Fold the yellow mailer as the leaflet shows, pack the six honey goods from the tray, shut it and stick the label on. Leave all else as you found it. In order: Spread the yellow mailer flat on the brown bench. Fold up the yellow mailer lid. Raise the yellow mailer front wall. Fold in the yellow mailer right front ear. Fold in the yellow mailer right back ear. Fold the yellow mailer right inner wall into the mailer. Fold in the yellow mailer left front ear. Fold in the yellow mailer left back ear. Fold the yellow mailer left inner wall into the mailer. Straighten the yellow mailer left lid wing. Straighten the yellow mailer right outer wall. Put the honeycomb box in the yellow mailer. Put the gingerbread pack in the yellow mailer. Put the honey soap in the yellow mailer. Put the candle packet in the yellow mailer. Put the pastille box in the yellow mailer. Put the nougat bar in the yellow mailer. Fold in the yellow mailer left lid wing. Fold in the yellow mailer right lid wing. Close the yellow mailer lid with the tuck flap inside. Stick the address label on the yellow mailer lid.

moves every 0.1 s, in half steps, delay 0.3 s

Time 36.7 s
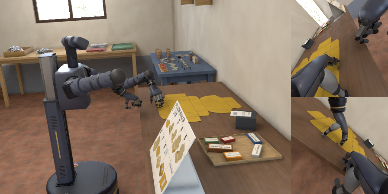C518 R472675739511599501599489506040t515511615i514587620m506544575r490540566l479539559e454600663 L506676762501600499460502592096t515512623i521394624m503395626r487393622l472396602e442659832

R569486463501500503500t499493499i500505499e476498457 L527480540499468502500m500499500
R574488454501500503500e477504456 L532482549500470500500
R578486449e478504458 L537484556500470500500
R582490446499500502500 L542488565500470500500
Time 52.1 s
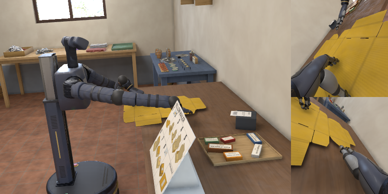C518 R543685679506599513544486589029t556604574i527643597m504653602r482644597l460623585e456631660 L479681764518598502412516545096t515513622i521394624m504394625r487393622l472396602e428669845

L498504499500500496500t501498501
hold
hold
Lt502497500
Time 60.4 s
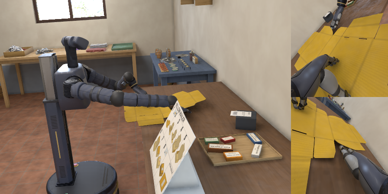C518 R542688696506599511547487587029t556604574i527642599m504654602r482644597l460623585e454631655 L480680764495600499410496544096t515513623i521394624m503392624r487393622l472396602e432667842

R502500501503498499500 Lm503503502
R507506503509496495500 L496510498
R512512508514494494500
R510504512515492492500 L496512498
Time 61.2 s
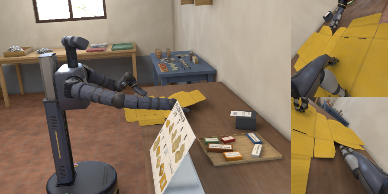C518 R544689699511597522541475588029t556604574i527642598m504654602r482644597l460623585e455636659 L481681764495600499410496544096t515513623i521394624m503393625r487393622l472396602e432667842

R489480513514500507500i500504496
R489478508510498507500
R489476508506496505500i501505495 Lm503504502
R489474508505494504500i502505494
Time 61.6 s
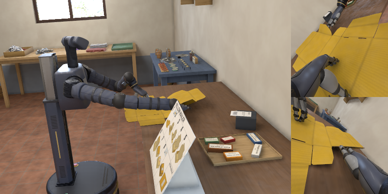C518 R542684702507594533541467585028t556604574i526641599m504654602r482644597l460623585e455636660 L481680764496600499410496544096t515512623i521394624m504393625r487393622l472396602e432667842

R488472506502492505500 Lm504505502
R489472504501492503500
R489474504502490501500i504505494
R486474502502488501500
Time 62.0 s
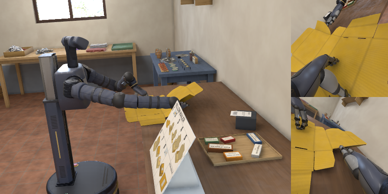C518 R540679703502593535539467586029t556604574i525642599m504654602r482644597l460623585e455634660 L481680764496600499410497544096t515512623i521394624m504393625r487393622l472396602e432667842

R487476505500490500500i505505494 L495514497
R492484503501494498500i505503496 Lm502504501
R495492502501496498500 Lm502503501
hold
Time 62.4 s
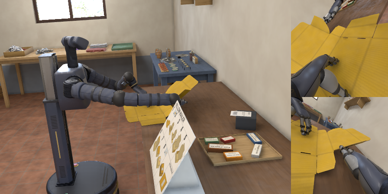C518 R537674704499593536534467588030t556604574i525643598m504654602r482644597l460623585e455632659 L481680764496600499410497544096t515512623i521394624m505394625r487393622l472396602e432667842

Ri505504494
Ri505504494 Lm502502501
R500500504i506505492
R506506512501500498500i505506492 L495514497501502503500m502501501
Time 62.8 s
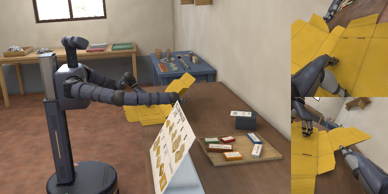C518 R537674704499593536533467588029t556604574i525642599m504654602r482644597l460623585e455632658 L481680764496600499410497544096t515512623i521394624m505395625r487393622l472396602e432667842

R509508518500502500500i505504494 L495516497503502499500m502501501
R503502517500500500500i504504495 L493518497503502499500
R496492513501494498500i504504495 L495518497503502499500
R488486507501492498500 L495516497m502500501
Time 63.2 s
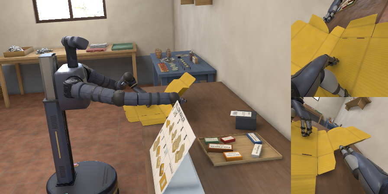C518 R538675705499593536535467588030t556604574i527644596m504654602r482644597l460623585e456632660 L480681764498600500410499544096t515512623i521394624m504395625r487393622l472396602e432667842

R482482509501490498500
R479482506 Lm502499501
R478484505498492499500i506503496
R478486505498492499500
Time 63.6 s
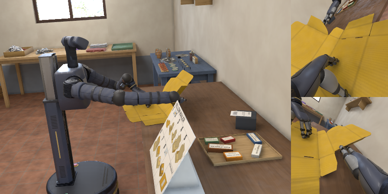C518 R536672707498593536532466589030t556604574i526645595m504654602r482644597l460623585e455631659 L480681764501600500410501543096t515512623i521394624m504395625r487393622l472396602e431668843

R479486507500492500500i506502497 Lm503499501
R479488503501492498500 Lm504499501
R479488501i506502497
R478490500498494499500i507502497
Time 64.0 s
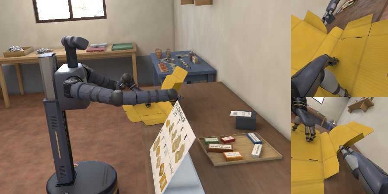C518 R532669708496593536529466590030t556604574i526645595m504654602r482644597l460623585e453630654 L480681764501600500410501543096t515512623i521394624m503395625r487393622l472396602e431668843

R478492500500492500500 Lm504499501
R484496501i506502498 Lm503499501
Lm503499501
R499500502i505501498
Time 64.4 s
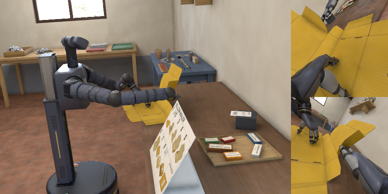C518 R527666707495593536526466591030t556604574i527644596m504654602r482644597l460623585e450630649 L480681764501600500410501543096t515512623i521394624m504394625r487393622l472396602e431668843

hold
Ri498493508m500492508r502494507l502497504 Lm503499501
Ri497494507m500485514r503486513l504496505
Ri497495506m499485513r504486512l505497505
